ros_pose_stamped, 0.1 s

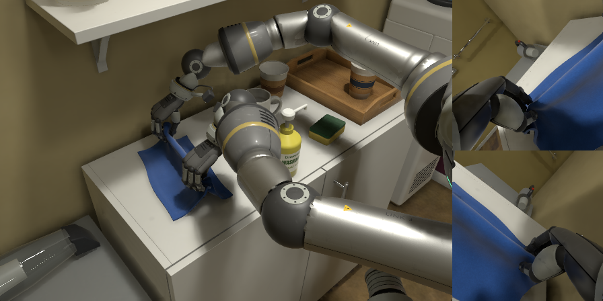R 790 -312 60, 0 0 -100, 83 55 0, 1, tips 13 35 102, 19 49 105, 4 47 104, -10 44 102, -23 44 92. L 688 -156 60, 0 0 -100, -83 -55 0, 4, tips 16 -35 102, 19 -52 106, 3 -51 105, -11 -45 103, -23 -46 92. Camera 557 488 696, 8 -76 -64, -100 -10 -1
right_pose: {position: {x: 0.7902, y: -0.3120, z: 0.0598}, orientation: {x: -0.473, y: -0.881, z: -0.001, w: 0.002}}
right_gripper: {position: 0.0007}
right_thumb: {thumb_x: 0.0129, thumb_y: 0.0349, thumb_z: 0.1024}
right_index: {index_x: 0.0185, index_y: 0.0489, index_z: 0.1051}
right_middle: {middle_x: 0.0038, middle_y: 0.0474, middle_z: 0.1042}
right_ring: {ring_x: -0.0101, ring_y: 0.0436, ring_z: 0.1022}
right_little: {little_x: -0.0233, little_y: 0.0445, little_z: 0.0916}
left_pose: {position: {x: 0.6877, y: -0.1560, z: 0.0605}, orientation: {x: 0.881, y: -0.473, z: -0.001, w: 0.001}}
left_gripper: {position: 0.0041}
left_thumb: {thumb_x: 0.0156, thumb_y: -0.0346, thumb_z: 0.1025}
left_index: {index_x: 0.0185, index_y: -0.0517, index_z: 0.1059}
left_middle: {middle_x: 0.0034, middle_y: -0.0509, middle_z: 0.1053}
left_ring: {ring_x: -0.0106, ring_y: -0.0451, ring_z: 0.1025}
left_little: {little_x: -0.0233, little_y: -0.0462, little_z: 0.0918}

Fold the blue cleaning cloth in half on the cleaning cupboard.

right_pose: {position: {x: 0.7823, y: -0.3149, z: 0.0698}, orientation: {x: -0.473, y: -0.881, z: 0.005, w: 0.003}}
right_gripper: {position: 0.0000}
right_thumb: {thumb_x: 0.0150, thumb_y: 0.0520, thumb_z: 0.0945}
right_index: {index_x: 0.0171, index_y: 0.0362, index_z: 0.1000}
right_middle: {middle_x: 0.0034, middle_y: 0.0424, middle_z: 0.1018}
right_ring: {ring_x: -0.0101, ring_y: 0.0441, ring_z: 0.1021}
right_little: {little_x: -0.0232, little_y: 0.0445, little_z: 0.0916}
left_pose: {position: {x: 0.6789, y: -0.1599, z: 0.0705}, orientation: {x: 0.881, y: -0.473, z: -0.003, w: 0.003}}
left_gripper: {position: 0.0000}
left_thumb: {thumb_x: 0.0154, thumb_y: -0.0509, thumb_z: 0.0951}
left_index: {index_x: 0.0173, index_y: -0.0373, index_z: 0.1005}
left_middle: {middle_x: 0.0037, middle_y: -0.0446, middle_z: 0.1028}
left_ring: {ring_x: -0.0105, ring_y: -0.0455, ring_z: 0.1025}
left_little: {little_x: -0.0233, little_y: -0.0461, little_z: 0.0918}
